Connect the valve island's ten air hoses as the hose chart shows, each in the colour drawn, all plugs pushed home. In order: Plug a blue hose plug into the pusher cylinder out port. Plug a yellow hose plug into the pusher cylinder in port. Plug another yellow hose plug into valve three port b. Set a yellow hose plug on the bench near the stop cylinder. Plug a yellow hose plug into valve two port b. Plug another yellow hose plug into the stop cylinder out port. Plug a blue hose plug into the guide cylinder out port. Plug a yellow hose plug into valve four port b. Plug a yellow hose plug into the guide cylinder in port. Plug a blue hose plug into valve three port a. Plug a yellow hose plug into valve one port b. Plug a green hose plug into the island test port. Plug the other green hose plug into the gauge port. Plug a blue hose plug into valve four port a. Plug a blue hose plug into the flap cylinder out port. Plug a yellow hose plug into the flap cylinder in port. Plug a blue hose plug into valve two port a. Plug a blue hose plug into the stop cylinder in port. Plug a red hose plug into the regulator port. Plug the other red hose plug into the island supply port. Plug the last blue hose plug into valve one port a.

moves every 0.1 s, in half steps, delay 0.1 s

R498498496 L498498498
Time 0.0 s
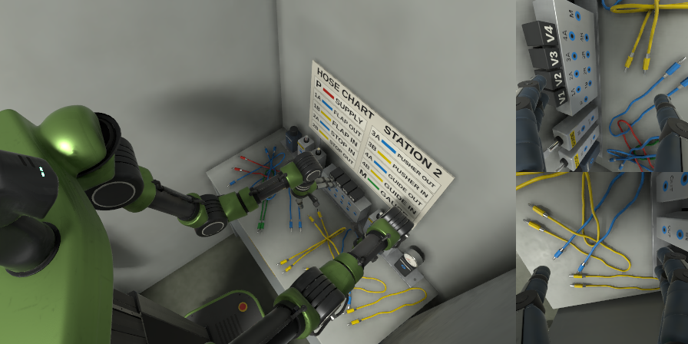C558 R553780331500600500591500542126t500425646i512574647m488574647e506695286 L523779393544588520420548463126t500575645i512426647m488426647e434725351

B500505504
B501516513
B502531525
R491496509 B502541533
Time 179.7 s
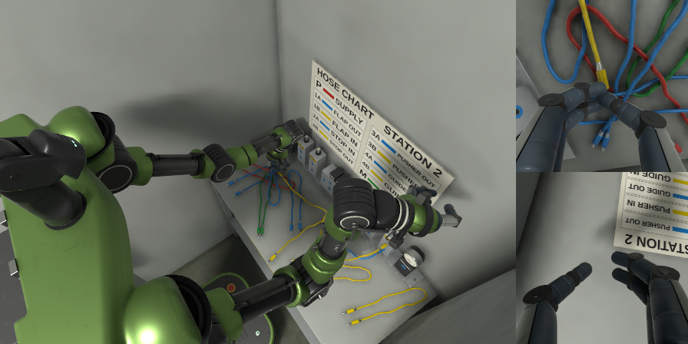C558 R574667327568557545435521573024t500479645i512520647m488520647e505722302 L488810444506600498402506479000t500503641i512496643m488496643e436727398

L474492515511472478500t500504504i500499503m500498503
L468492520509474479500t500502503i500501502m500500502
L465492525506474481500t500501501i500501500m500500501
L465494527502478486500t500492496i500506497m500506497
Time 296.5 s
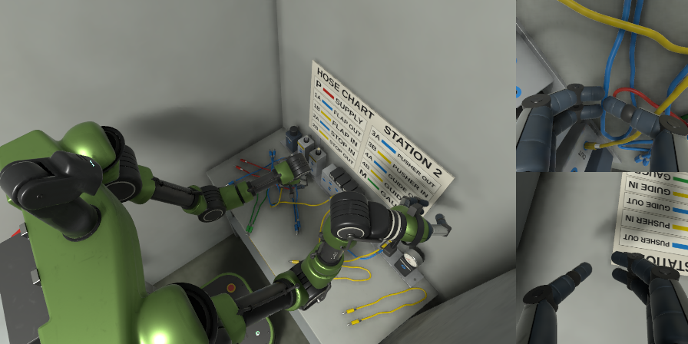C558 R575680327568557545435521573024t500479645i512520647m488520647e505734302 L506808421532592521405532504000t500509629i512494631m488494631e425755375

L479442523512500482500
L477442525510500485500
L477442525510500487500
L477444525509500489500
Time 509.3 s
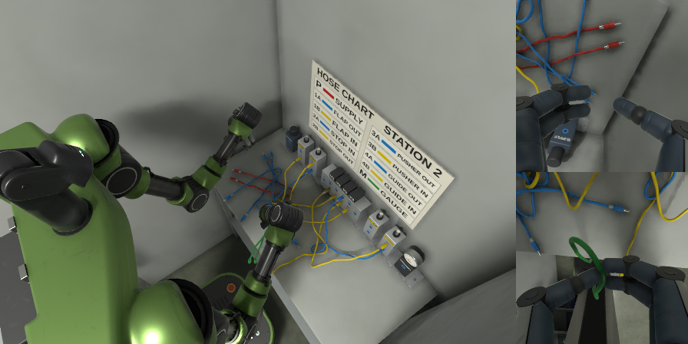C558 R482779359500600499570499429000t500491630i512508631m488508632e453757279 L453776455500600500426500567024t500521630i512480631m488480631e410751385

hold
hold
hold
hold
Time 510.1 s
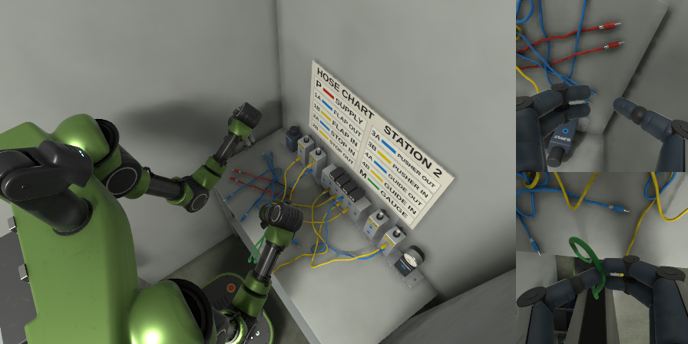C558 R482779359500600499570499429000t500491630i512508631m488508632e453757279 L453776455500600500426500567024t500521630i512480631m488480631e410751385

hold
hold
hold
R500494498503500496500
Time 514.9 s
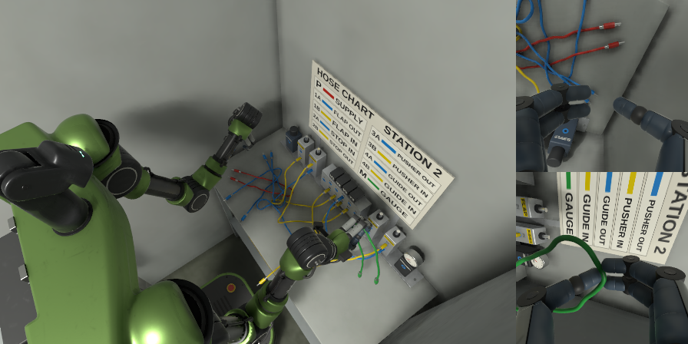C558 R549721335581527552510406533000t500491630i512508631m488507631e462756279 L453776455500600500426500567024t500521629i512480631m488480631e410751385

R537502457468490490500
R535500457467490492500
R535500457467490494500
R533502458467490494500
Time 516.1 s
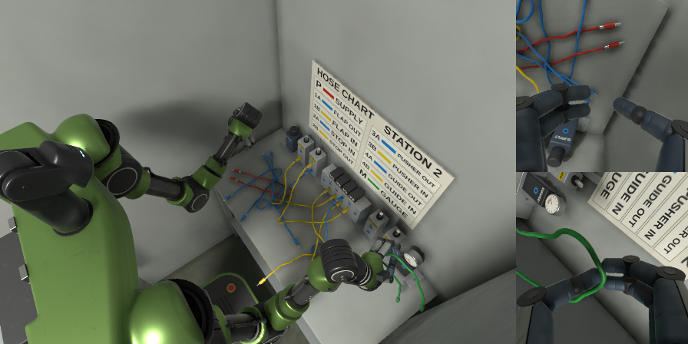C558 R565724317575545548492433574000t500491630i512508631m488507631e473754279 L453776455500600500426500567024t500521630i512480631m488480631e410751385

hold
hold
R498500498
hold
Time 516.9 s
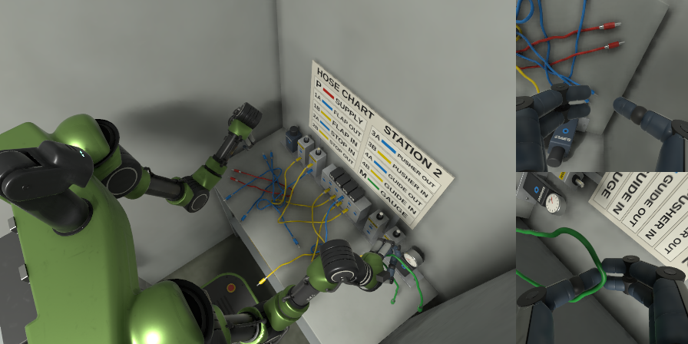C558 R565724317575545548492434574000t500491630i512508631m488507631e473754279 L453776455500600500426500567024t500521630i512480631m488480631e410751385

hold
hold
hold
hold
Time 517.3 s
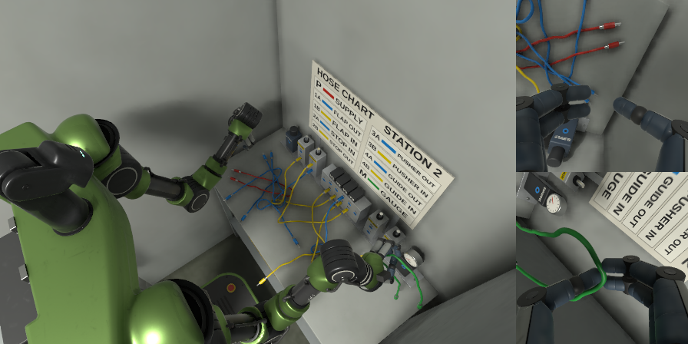C558 R565724317575545549492434575000t500491630i512508631m488507631e473754279 L453776455500600500426500567024t500521630i512480631m488480631e410751385

hold
hold
hold
hold
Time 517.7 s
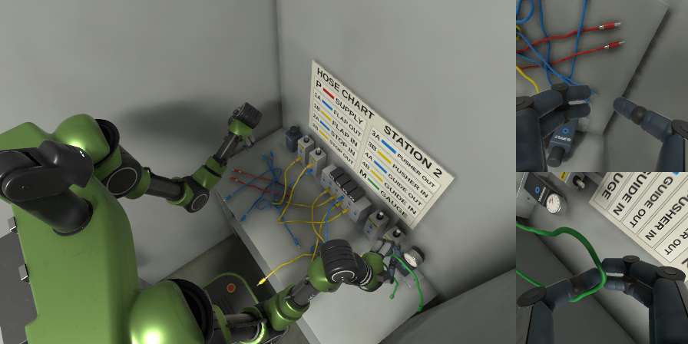C558 R565724317575545549492434574000t500491630i512508631m488507631e473754279 L453776455500600500426500567024t500521630i512480631m488480631e410751385

hold
hold
hold
hold
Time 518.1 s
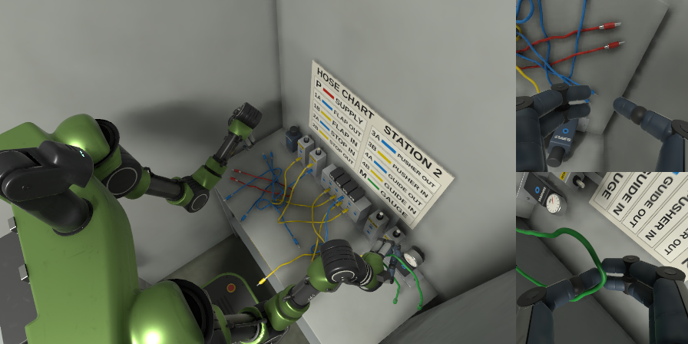C558 R565724317575545549492434574000t500491630i512508631m488507631e473754279 L453776455500600500426500567024t500521630i512480631m488480631e410751385

hold
hold
hold
hold
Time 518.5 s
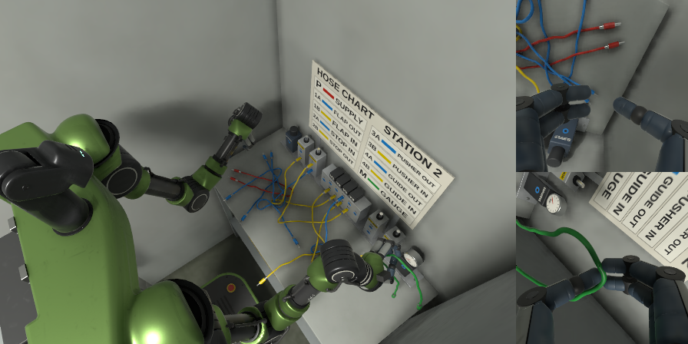C558 R565724317575545549492434574000t500491630i512508631m488507631e473754279 L453776455500600500426500567024t500521630i512480631m488480631e410751385

hold
hold
hold
hold
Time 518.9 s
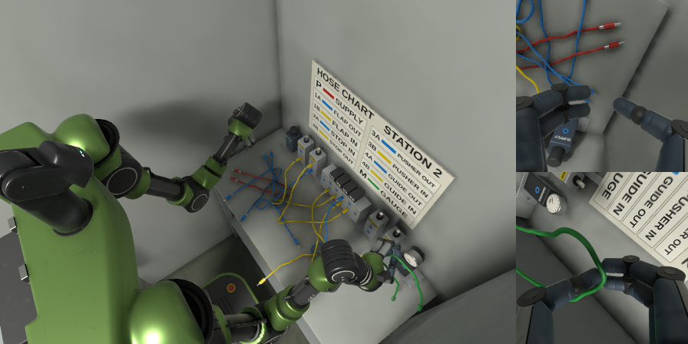C558 R565724317575545549492434574000t500491630i512508631m488507631e473754279 L453776455500600500426500567024t500521630i512480631m488480631e410751385

hold
hold
hold
hold
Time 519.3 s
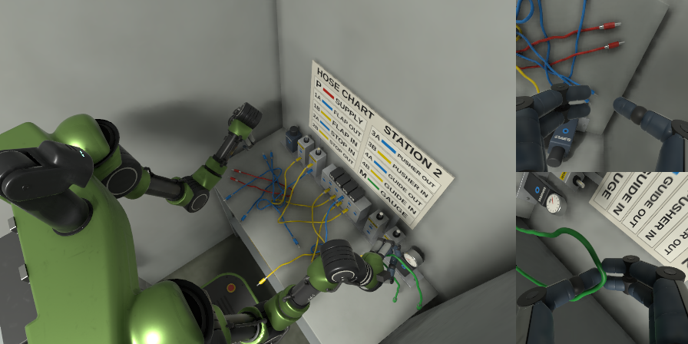C558 R565724317575545549492434574000t500491630i512508631m488507631e473754279 L453776455500600500426500567024t500521630i512480631m488480631e410751385

hold
hold
hold
hold
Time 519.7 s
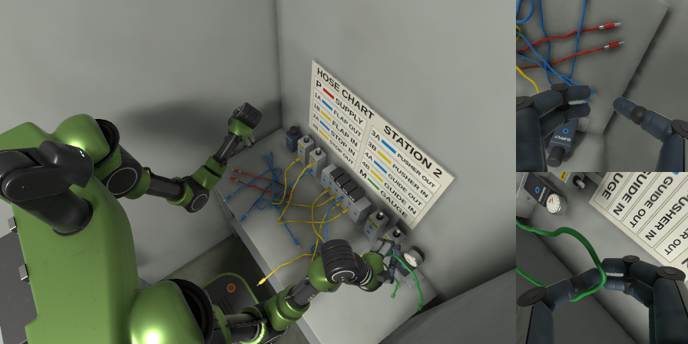C558 R565724317575545549492434574000t500491630i512508631m488507631e473754279 L453776455500600500426500567024t500521630i512480631m488480631e410751385

hold
hold
hold
hold
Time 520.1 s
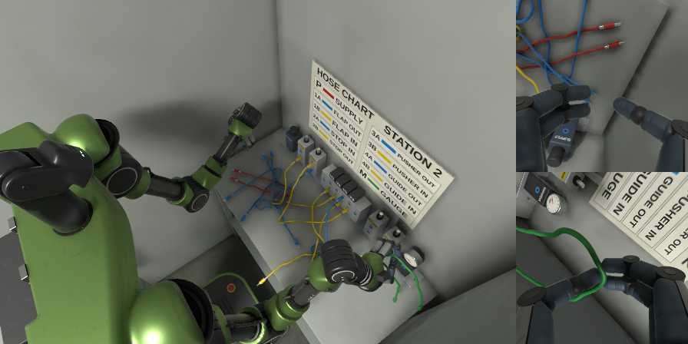C558 R565724317575545549492434574000t500491630i512508631m488507631e473754279 L453776455500600500426500567024t500521629i512480631m488480631e410751385

hold
hold
hold
hold
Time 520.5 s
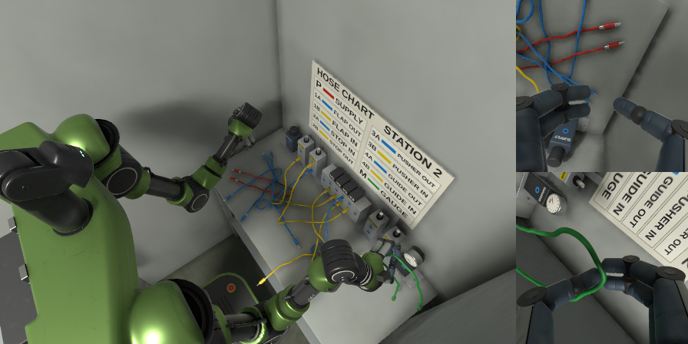C558 R565724317575545549492434574000t500491630i512508631m488507631e473754279 L453776455500600500426500567024t500521630i512480631m488480631e410751385

hold
hold
hold
hold
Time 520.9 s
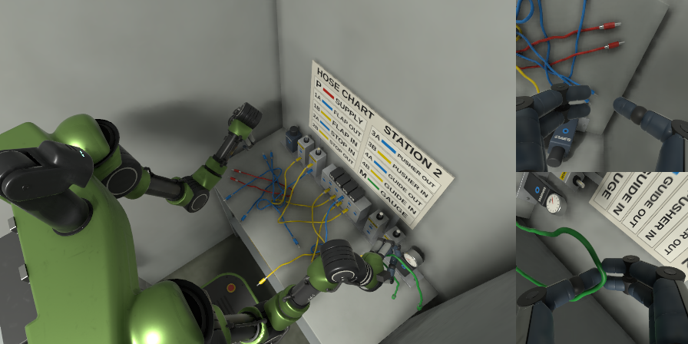C558 R565724317575545549492434574000t500491630i512508631m488507631e473754279 L453776455500600500426500567024t500521630i512480631m488480631e410751385

hold
hold
hold
hold
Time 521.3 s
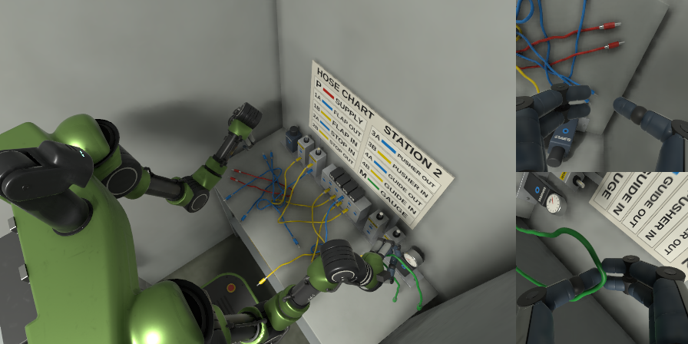C558 R565724317575545549492434574000t500491630i512508631m488507631e473754279 L453776455500600500426500567024t500521630i512480631m488480631e410751385

hold
hold
hold
hold
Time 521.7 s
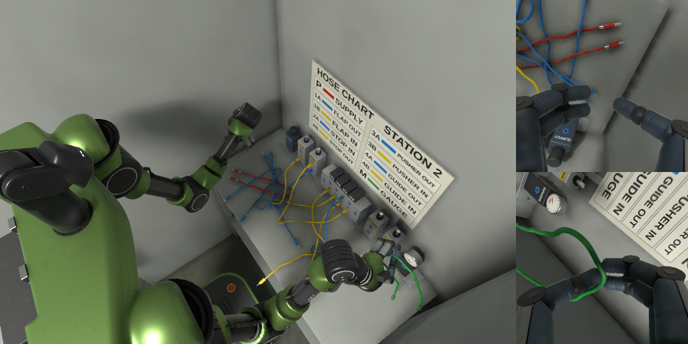C558 R565724317575545549492434574000t500491630i512508631m488507631e473754279 L453776455500600500426500567024t500521630i512480631m488480631e410751385

hold
hold
hold
hold
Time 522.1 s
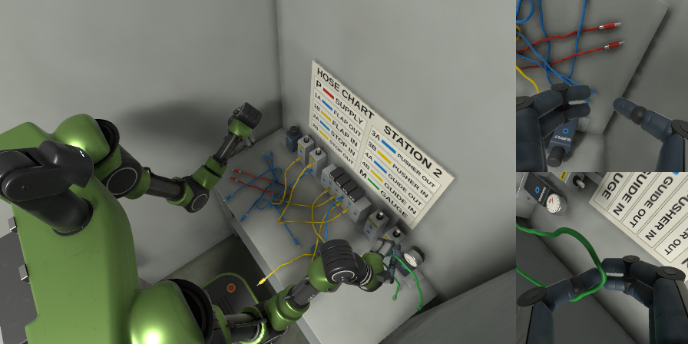C558 R565724317575545549492434574000t500491630i512508631m488507631e473754279 L453776455500600500426500567024t500521630i512480631m488480631e410751385

hold
hold
hold
hold
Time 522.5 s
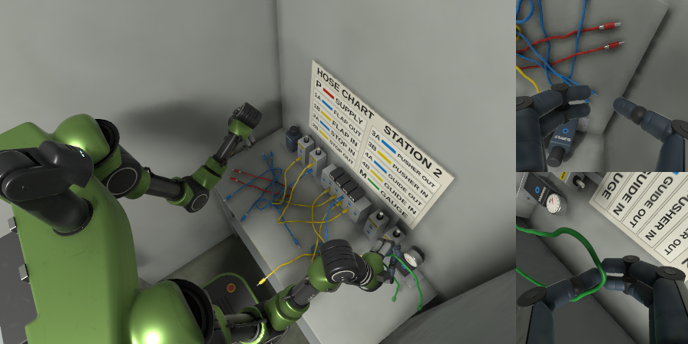C558 R565724317575545549492434574000t500491630i512508631m488507631e473754279 L453776455500600500426500567024t500521630i512480631m488480631e410751385

hold
hold
hold
hold
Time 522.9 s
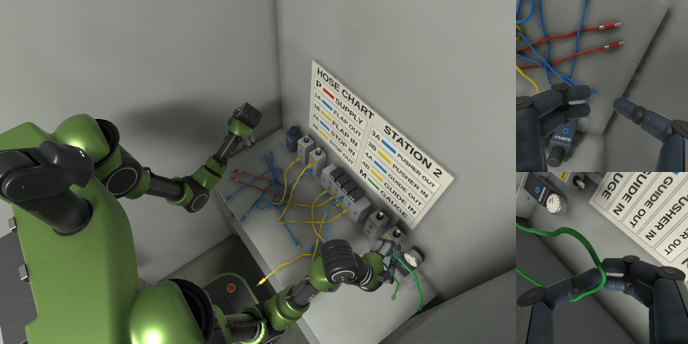C558 R565724317575545549492434574000t500491630i512508631m488507631e473754279 L453776455500600500426500567024t500521629i512480631m488480631e410751385

hold
hold
hold
hold
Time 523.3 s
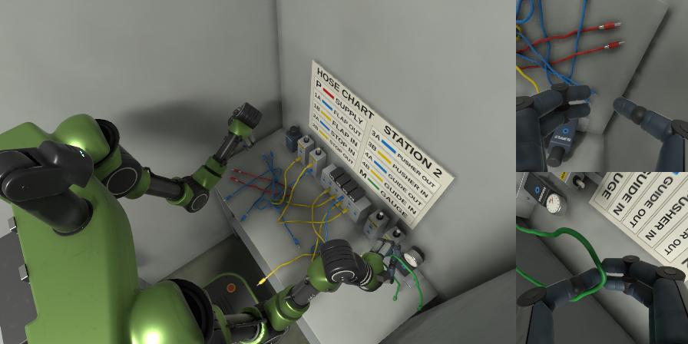C558 R565724317575545549492434574000t500491630i512508631m488507631e473754279 L453776455500600500426500567024t500521630i512480631m488480631e410751385

hold
hold
hold
hold
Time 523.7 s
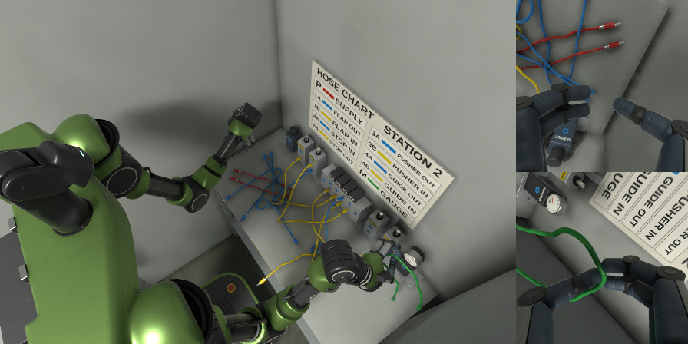C558 R565724317575545549492434574000t500491630i512508631m488507631e473754279 L453776455500600500426500567024t500521630i512480631m488480631e410751385

hold
hold
hold
hold
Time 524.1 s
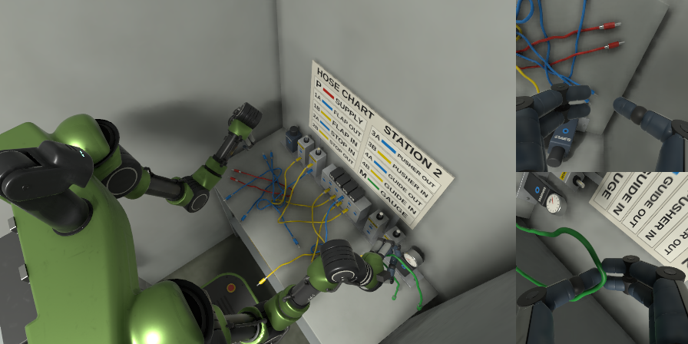C558 R565724317575545549492434574000t500491630i512508631m488507631e473754279 L453776455500600500426500567024t500521629i512480631m488480631e410751385

hold
hold
hold
hold
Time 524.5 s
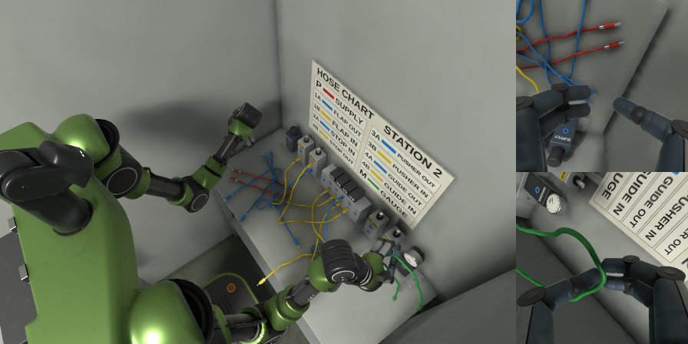C558 R565724317575545549492434574000t500491630i512508631m488507631e473754279 L453776455500600500426500567024t500521629i512480631m488480631e410751385

hold
hold
hold
R498500498503500496500
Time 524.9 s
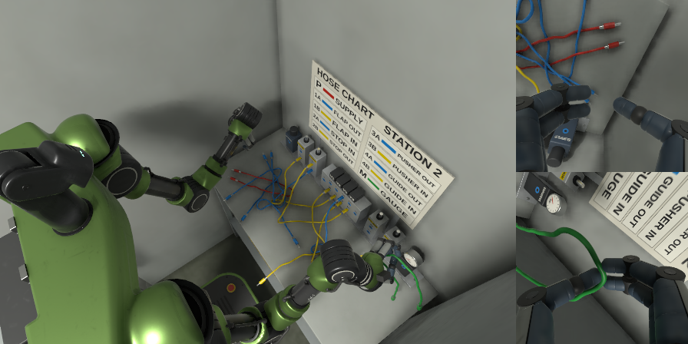C558 R565724317575545549492434574000t500491630i512508631m488507631e473754279 L453776455500600500426500567024t500521630i512480631m488480631e410751385

R496500500505500493500
R490500501500500496500
R482502504492498501500
R474506505486494504500
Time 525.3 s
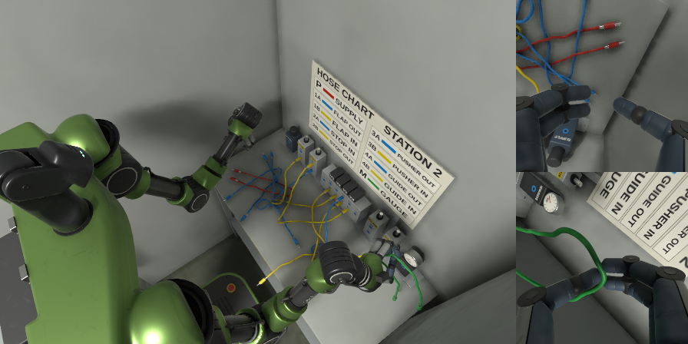C558 R565724317576543549490433574000t500492630i512508631m488507631e471754278 L453776455500600500426500567024t500521630i512480631m488480631e410751385

R470510504480492502500
R468512502478490501500
R468514500476490501500
R470514500476488501500
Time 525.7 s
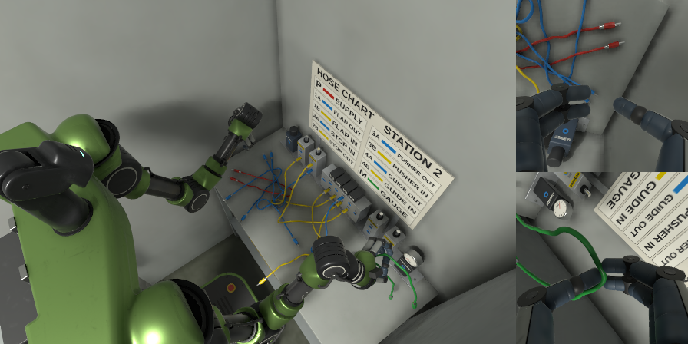C558 R560726318573549547488441580000t500492630i512508631m488507631e469755279 L453776455500600500426500567024t500521630i512480631m488480631e410751385

R471514498476488501500
R471512498478488501500
R471512498478488503500
R473514497478488503500
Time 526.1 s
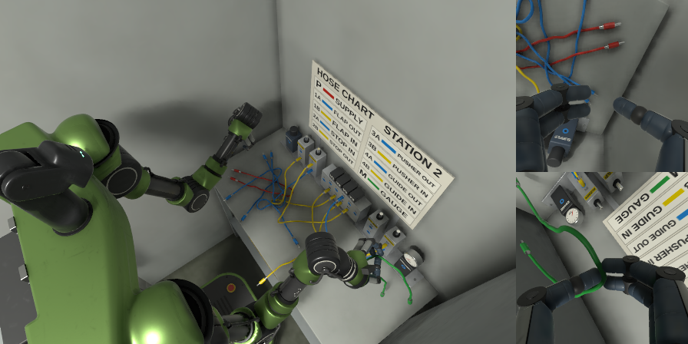C558 R555729318569557545482453587000t500492630i512508631m488507632e467755279 L453776455500600500426500567024t500521629i512480631m488480631e410751385

R473516497478486503500
R473516497478486503500
R473514497478486505500
R475514497478486505500
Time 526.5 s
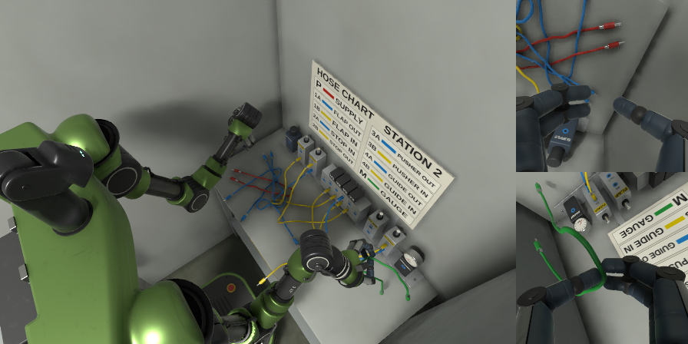C558 R550732318564564542476465591000t500492630i512508631m488507632e464756279 L453776455500600500426500567024t500521630i512480631m488480631e410751385

R475514495478486505500
R477516495478486505500
R477516493479486507500
R479516495481486506500
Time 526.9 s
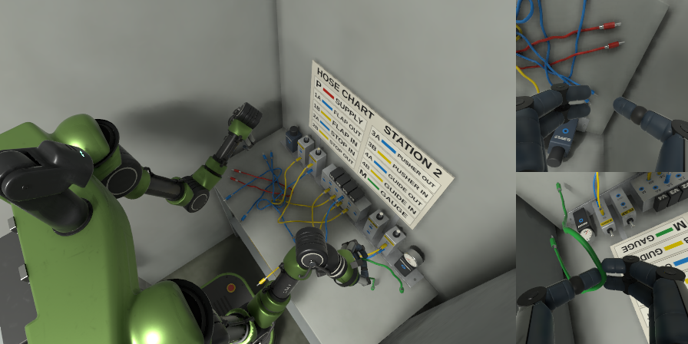C558 R546735318559572538468477592000t500492630i512508631m488508632e463756279 L453776455500600500426500567024t500521630i512480631m488480631e410751385

R479516495481486506500
R479516497481486506500
R481514496481484508500
R483514496481484508500
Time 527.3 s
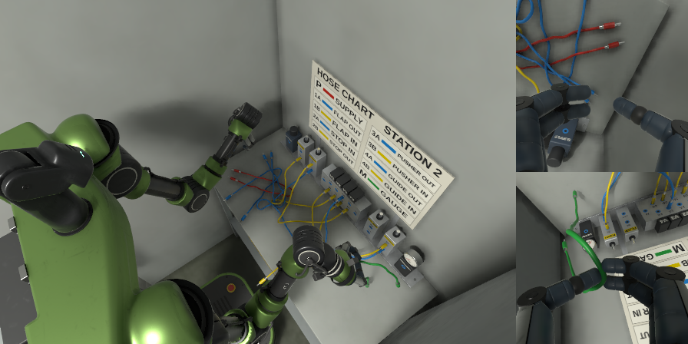C558 R542738317552578534461487591000t500492630i512508630m488508632e461756278 L453776455500600500426500567024t500521630i512480631m488480631e410751385

R483514494481484508500
R483516494481484508500
R483516494483484508500
R483516494483484510500
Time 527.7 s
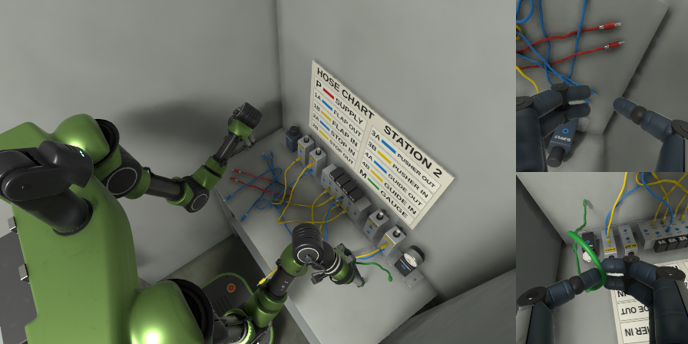C558 R539741316544585529452495588000t500492630i512508630m488508632e461756278 L453776455500600500426500567024t500521630i512480631m488480631e410751385

R483516494483484510500
R483514494485486508500
R485512494489486505500
R487508496492490503500
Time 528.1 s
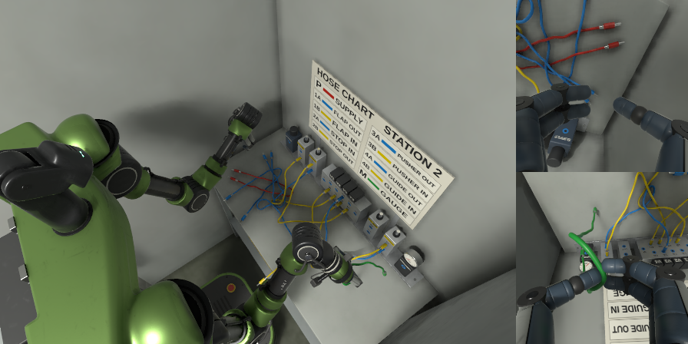C558 R536745316536591523443502582000t500492630i512508630m488508632e460757278 L453776455500600500426500567024t500521630i512480631m488480631e410751385

R491504495494492503500
R494502497
hold
hold
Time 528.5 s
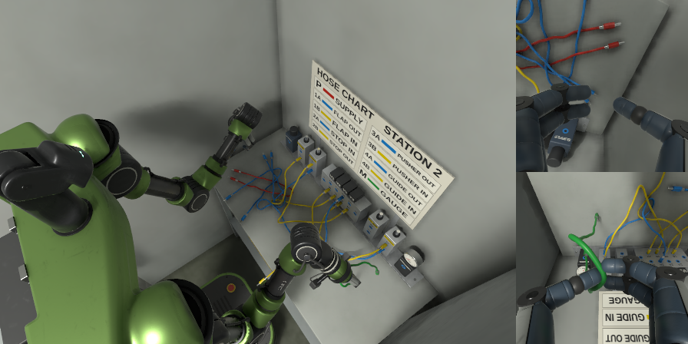C558 R534746315533592521440503580000t500492630i512508630m488508632e459757278 L453776455500600500426500567024t500521629i512480631m488480631e410751385

hold
hold
hold
hold
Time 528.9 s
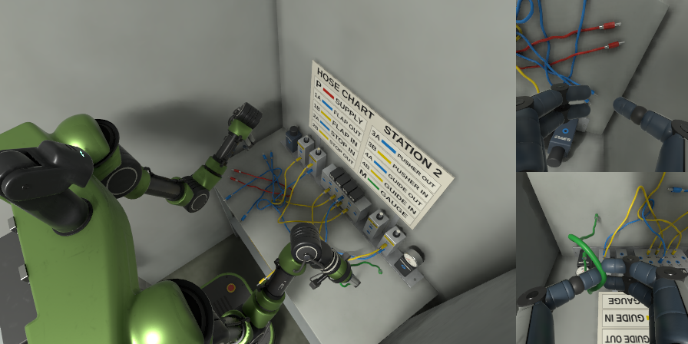C558 R534746315533592521439503580000t500492630i512508630m488508632e459757278 L453776455500600500426500567024t500521630i512480631m488480631e410751385

hold
hold
hold
hold
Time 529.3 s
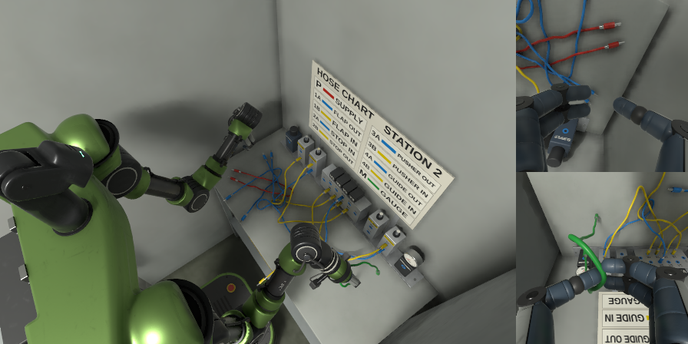C558 R534746315533592521439503580000t500492630i512508630m488508632e459757278 L453776455500600500426500567024t500521630i512480631m488480631e410751385

hold
hold
hold
hold
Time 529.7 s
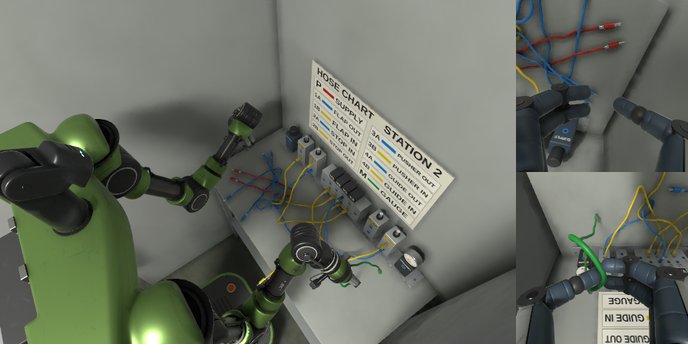C558 R534746315533592521439503580000t500492630i512508630m488508632e459757278 L453776455500600500426500567024t500521629i512480631m488480631e410751385

hold
hold
hold
hold
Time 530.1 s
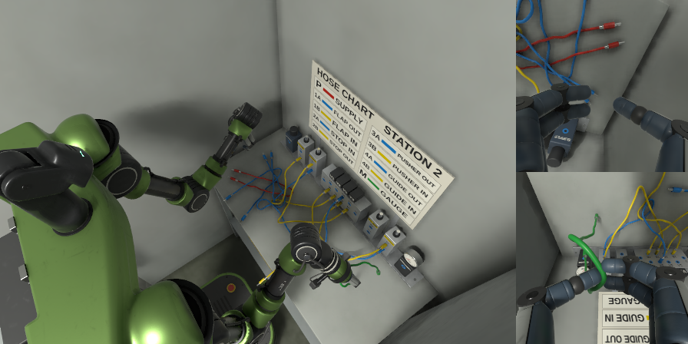C558 R534746315533592521439503580000t500492630i512508630m488508632e459757278 L453776455500600500426500567024t500521630i512480631m488480631e410751385

hold
hold
hold
hold
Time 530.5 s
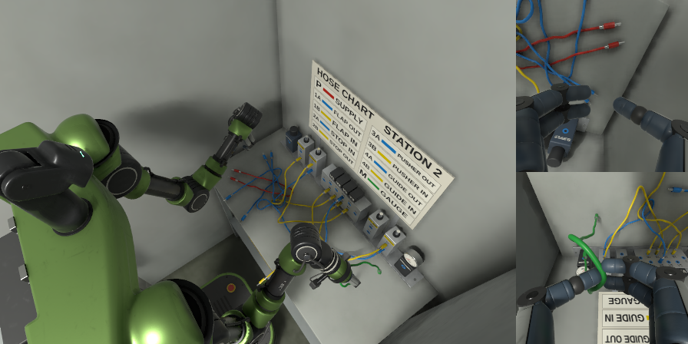C558 R534746315533592521439503580000t500492630i512508630m488508632e459757278 L453776455500600500426500567024t500521630i512480631m488480631e410751385

R496500497501500496500
R490500497503500494500
R473504493502500498500
R461510491498498502500
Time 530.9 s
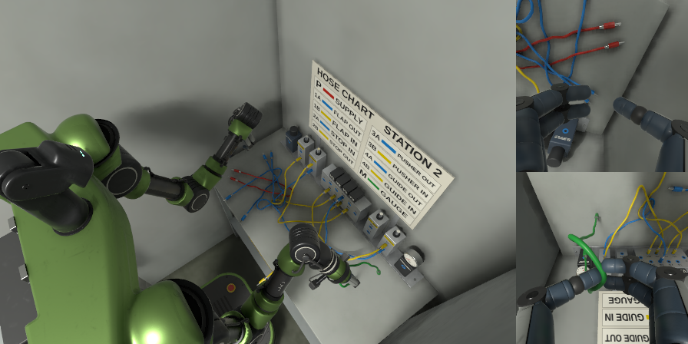C558 R534746315535591522440504580000t500492630i512508630m488508632e458757276 L453776455500600500426500567024t500521630i512480631m488480631e410751385

R452518490497498504500
R450522490497498504500
R452528490
R454530488499498504500
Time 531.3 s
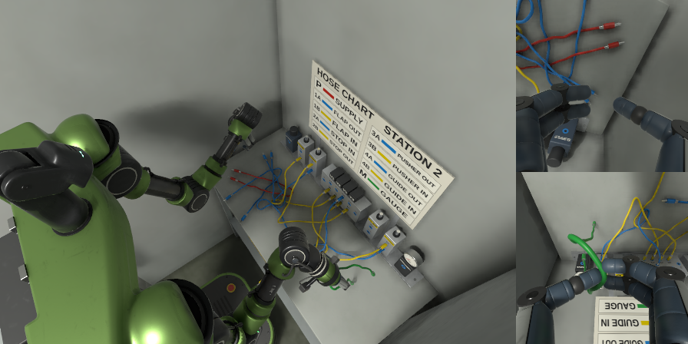C558 R526749314533592521439504579000t500492630i512508630m488508632e452758272 L453776455500600500426500567024t500521630i512480631m488480631e410751385

R456534489497498504500
R458536489495498507500
R463538491495498507500
R467542490495498509500
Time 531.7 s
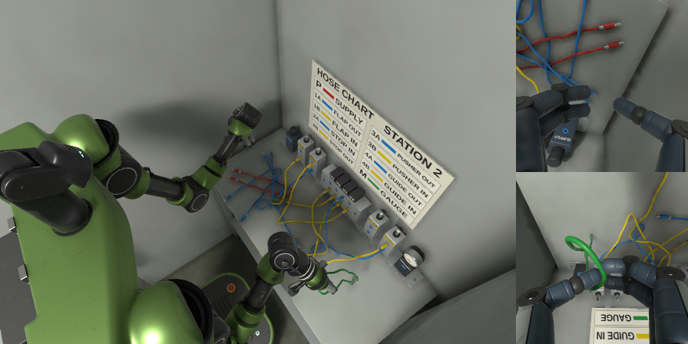C558 R518755312530593519438504578000t500492630i512508630m488508632e446759266 L453776455500600500426500567024t500521630i512480631m488480631e410751385

R469544494493496509500
R471546494491496511500
R475546495491496511500
R477548495493498511500
